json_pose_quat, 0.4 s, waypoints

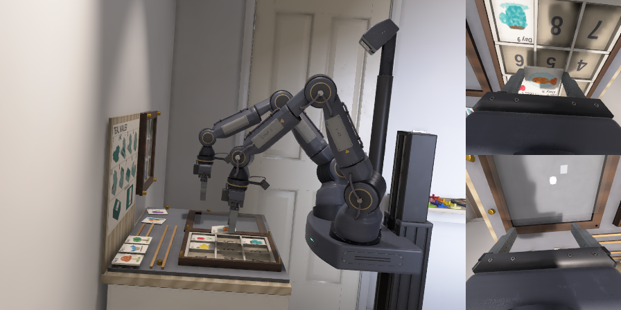R 565 -197 959, 0 0 -100, -1 100 0, 110. L 460 149 935, 7 0 -100, 0 100 0, 76. Base. Camera 521 1636 1332, -3 -99 -11, -100 2 8
{"right": {"position": [0.565, -0.197, 0.959], "rotation": [0.001, 0.005, -1.000, -0.001], "gripper": 0.110}, "left": {"position": [0.460, 0.149, 0.935], "rotation": [0.034, -0.002, 0.999, -0.002], "gripper": 0.076}, "base": [0.000, 0.000, 0.000]}

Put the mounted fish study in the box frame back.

{"right": {"position": [0.565, -0.197, 0.958], "rotation": [-0.004, 0.005, -1.000, -0.003]}, "left": {"position": [0.440, 0.169, 0.908], "rotation": [0.024, -0.001, 1.000, 0.001], "gripper": 0.072}}
